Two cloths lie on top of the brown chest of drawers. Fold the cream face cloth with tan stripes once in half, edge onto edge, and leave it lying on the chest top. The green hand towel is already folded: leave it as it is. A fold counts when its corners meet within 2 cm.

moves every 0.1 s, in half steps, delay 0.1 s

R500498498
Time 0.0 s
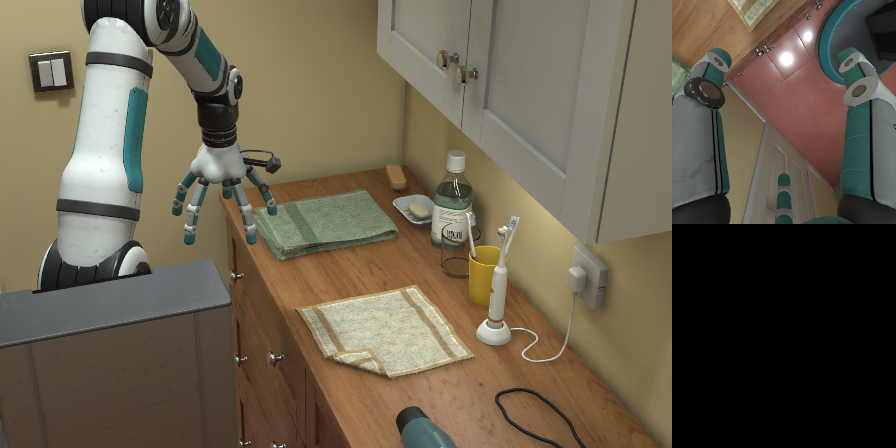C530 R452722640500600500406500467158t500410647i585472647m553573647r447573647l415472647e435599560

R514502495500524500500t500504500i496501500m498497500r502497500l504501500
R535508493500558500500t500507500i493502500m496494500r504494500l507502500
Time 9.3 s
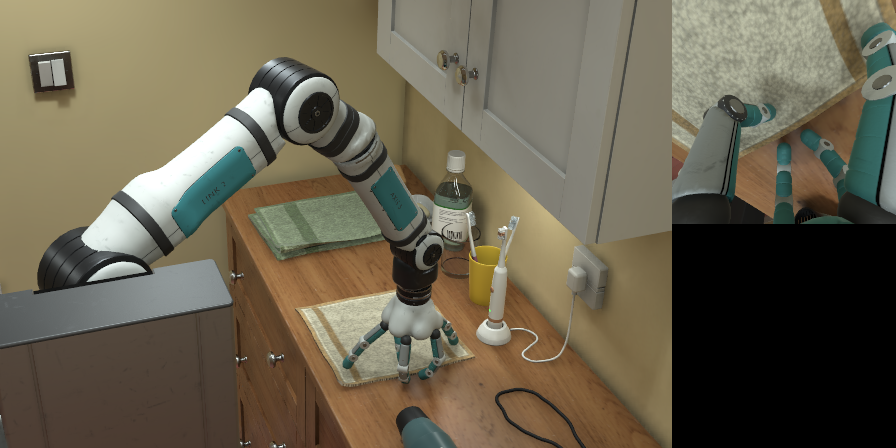C530 R535776603500600500534500406040t500472646i603466636m516523647r483523647l396466636e487633564

Rt500514498m493490496r507490496
Rt500517494m492489494r508489494
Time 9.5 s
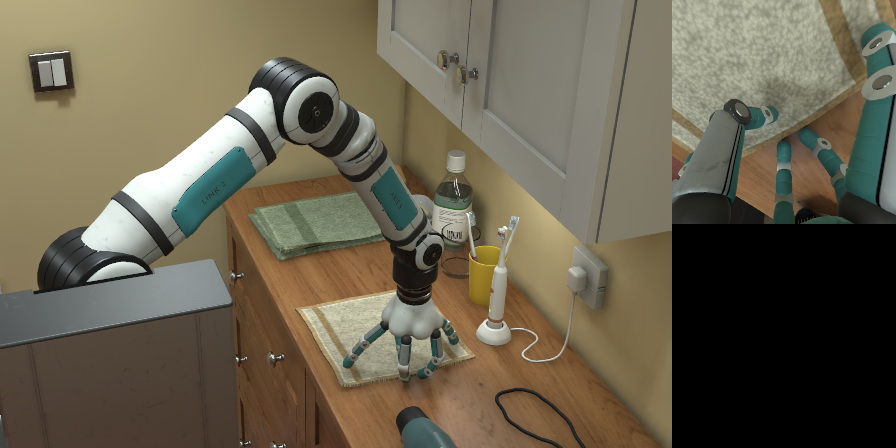C530 R535776603500600501534501406031t500479647i603466636m514519647r486520648l396466636e487633564

Rt500517493m493490495r508489494
Rt500517492m494491495r507491495
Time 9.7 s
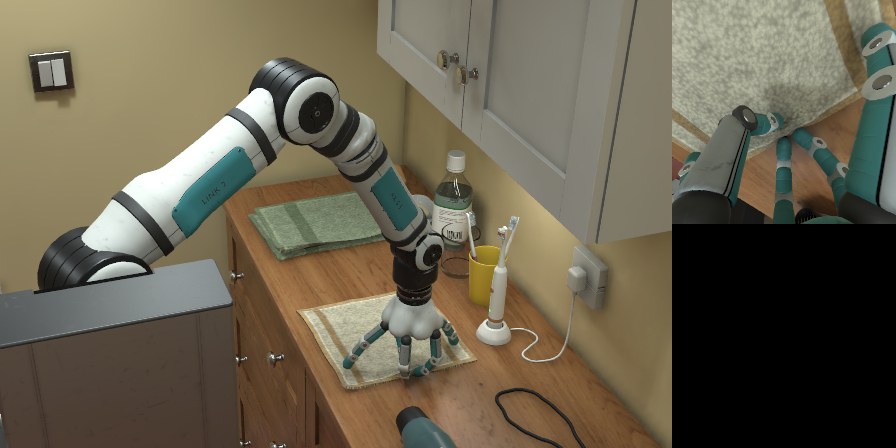C530 R535777603500600500534500406015t500488645i603466636m510513644r490514644l396466636e487633564

Rt500516492m494491495r506491495
hold
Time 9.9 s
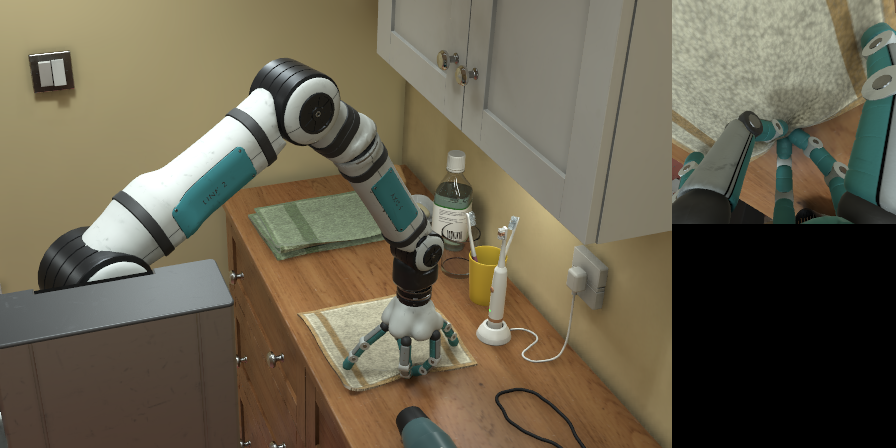C530 R535777603500600500534500406006t500494643i603466636m507511643r492511643l396466636e487634564

Rm494490494r506490494
hold
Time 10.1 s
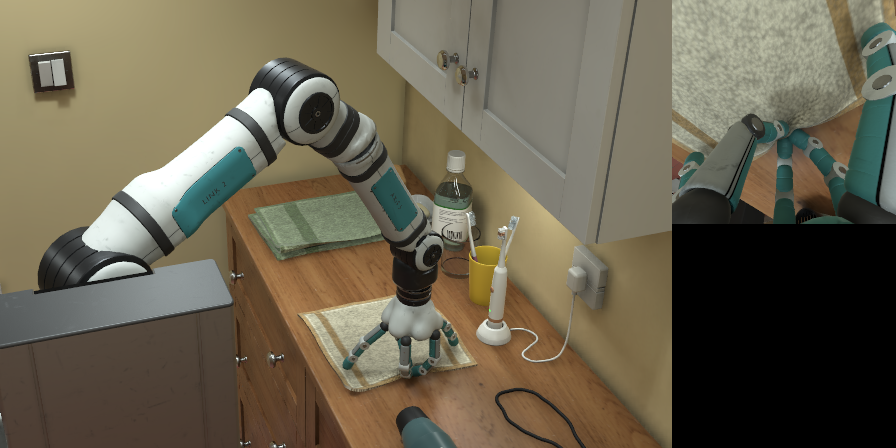C530 R535777603500600500534500406006t500496643i603466636m507512644r493512644l396466636e487633564

hold
R495478508492498497500
R491456517485498493500
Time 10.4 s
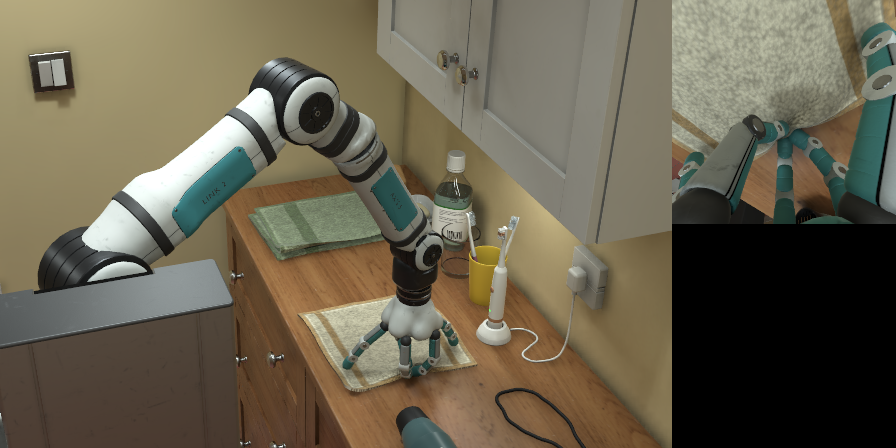C530 R535777603500600500534500406006t500496644i603466636m507512644r493512644l396466636e487633564

R488446527483498491500
R487448533483498493500
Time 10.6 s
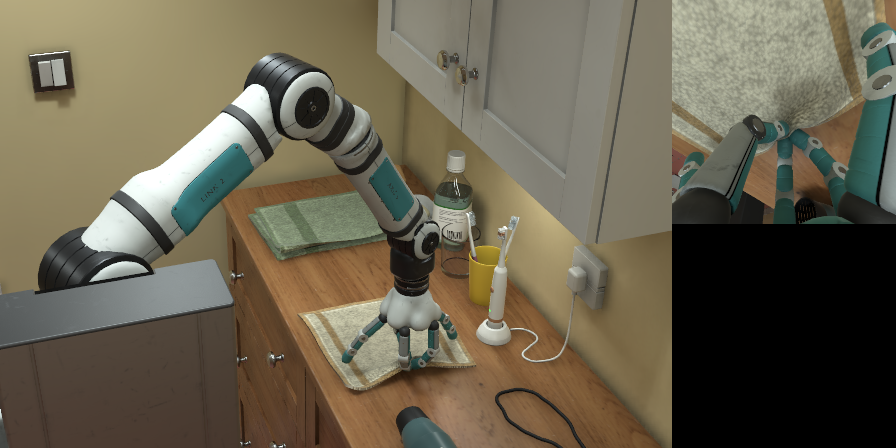C530 R535772605502600494535494407006t500496643i603466636m507512644r493512644l396466636e484631565

R485452541482498495500
R482458547482500495500
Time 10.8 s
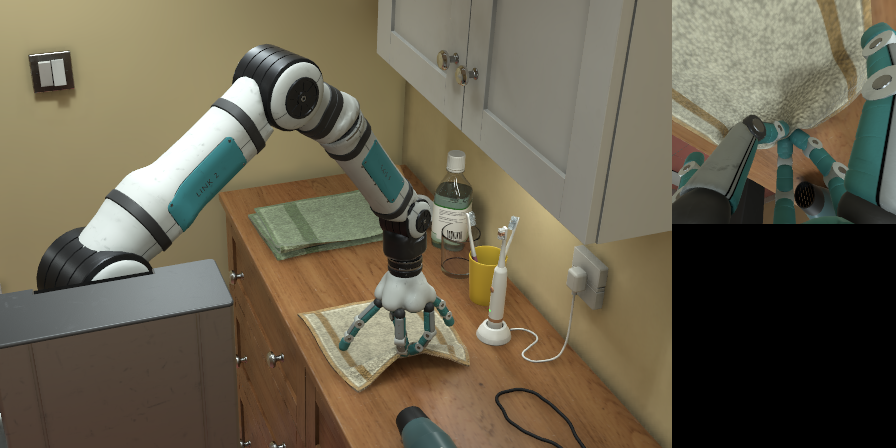C530 R533767608505599488536487407006t500496643i603466636m507512644r493512644l396466636e480630568

R480466555483500493500
R477474558483500493500
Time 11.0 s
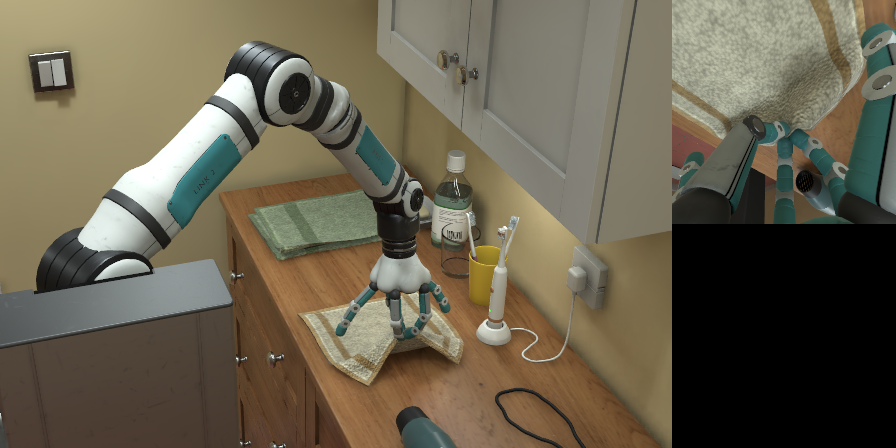C530 R532762613507598482535480409006t500496643i603466636m507512644r493512644l396466636e477630571

R475482560484500495500
R475490560488500495500m494489493
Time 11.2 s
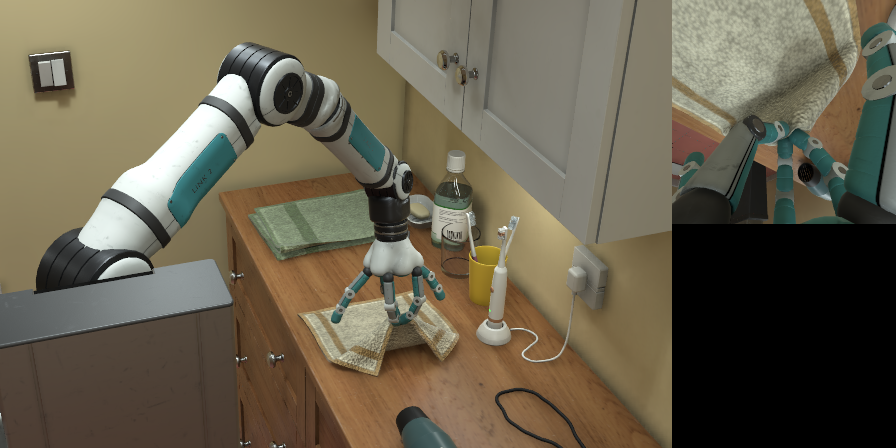C530 R529759619510596475535473410006t500496643i603466636m507512644r493512644l396466636e475632575

R475500560490500495500
R477508560492500497500
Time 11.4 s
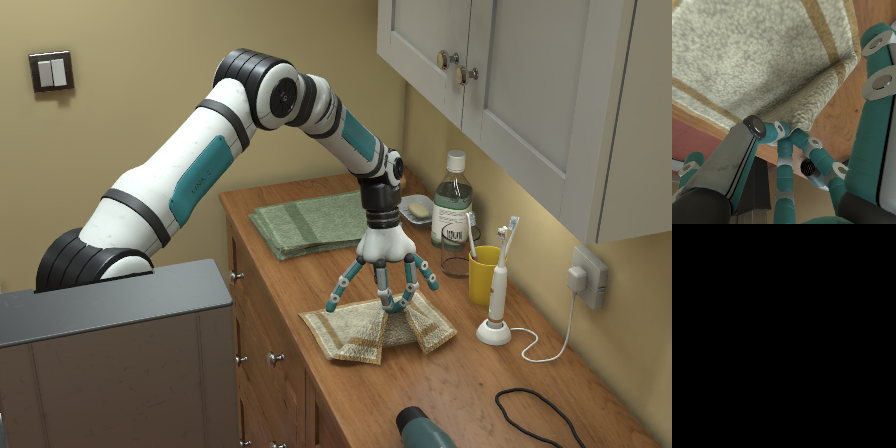C530 R527758626511595470534468412006t500496643i603466636m507512644r493513644l396466636e472636579

R477518558494500498500
R478524554
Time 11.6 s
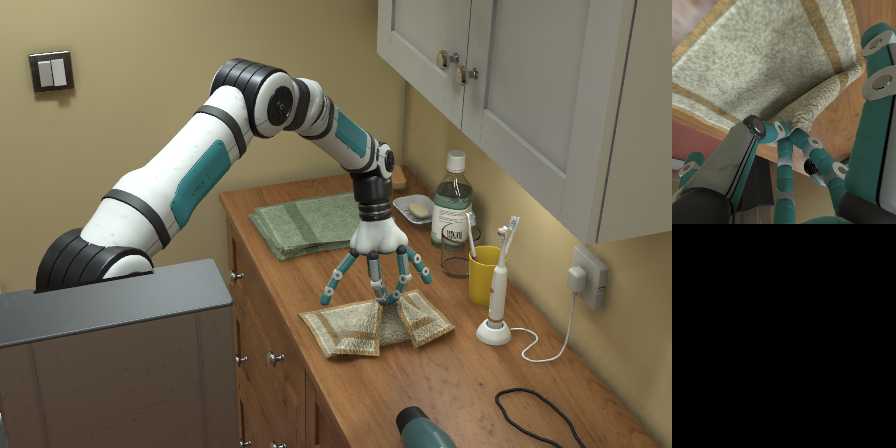C530 R525759633512594467534465413006t500496643i603466636m507512644r493513644l396466636e471642584

R480528551502500500500
R482530547508500503500
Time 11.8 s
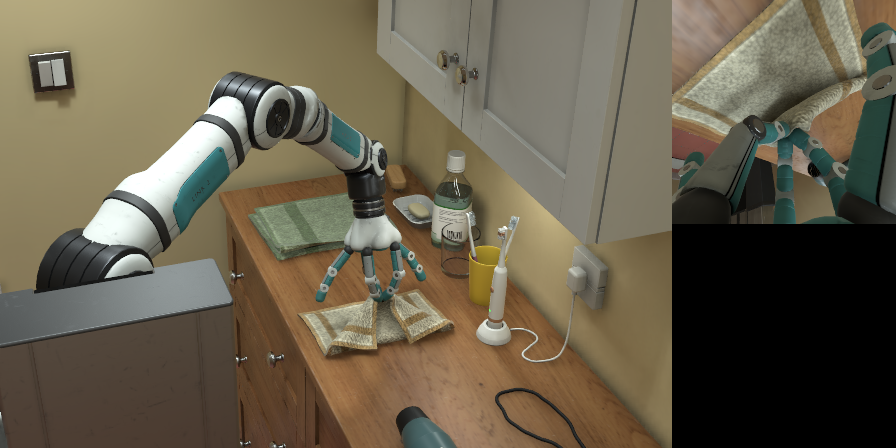C530 R522762639513593466533463413006t500496643i603466636m507512644r493513644l396466636e469649587

R483532541518500505500
R485532535523500508500
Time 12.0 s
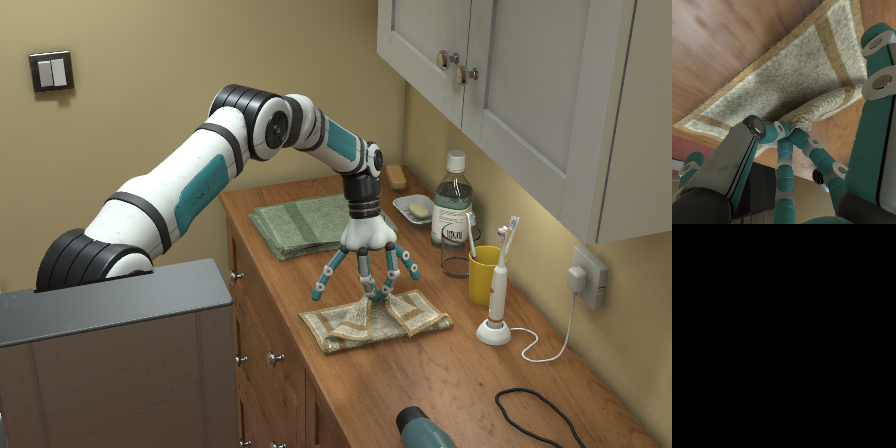C530 R520766645512594468534466412006t500496643i603466636m507512644r493513644l396466636e469654589

R488530527527500510500
R492526519527500510500
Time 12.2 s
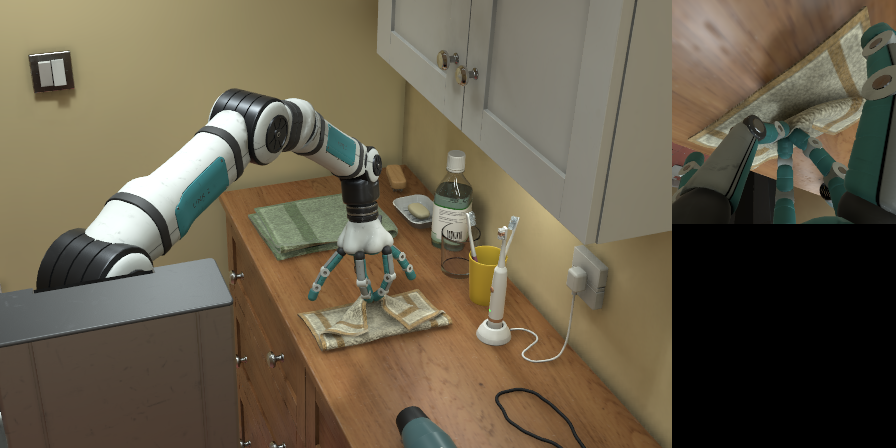C530 R519769649509597476535474410006t500496643i603466636m507512644r493513644l396466636e469655589

R497512510519500508500
hold
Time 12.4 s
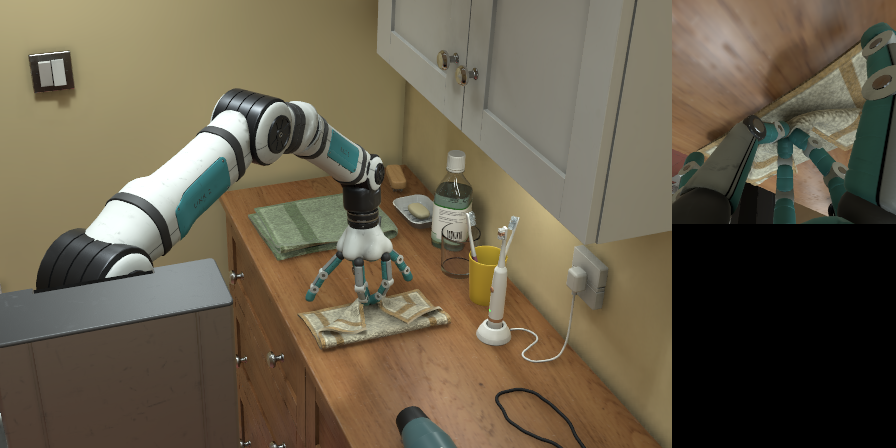C530 R518773652506599485535484408006t500496643i603466636m507512644r493512644l396466636e470654589

hold
R498498498
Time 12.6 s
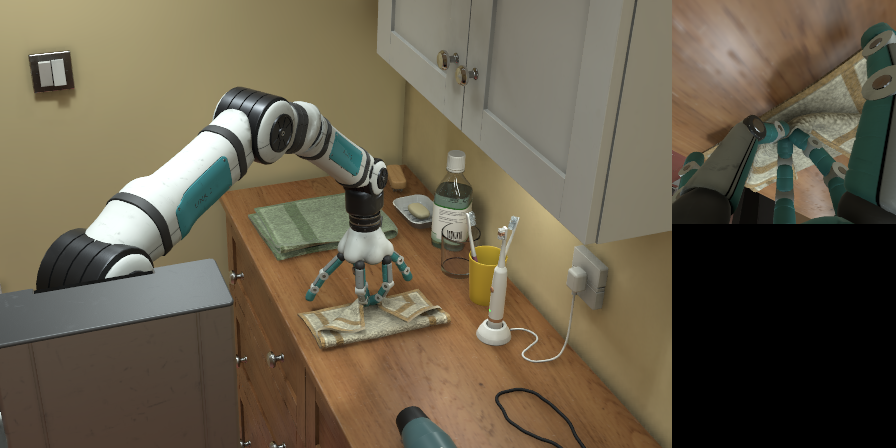C530 R518773653504599489536488407006t500496643i603466636m507512644r493512644l396466636e471653588

R498498498t500499498i507498495m505505502r494506502l493498494
Rt500491499i509497493m507507502r493507502l492498493
Rt500489501m507507502l493498494
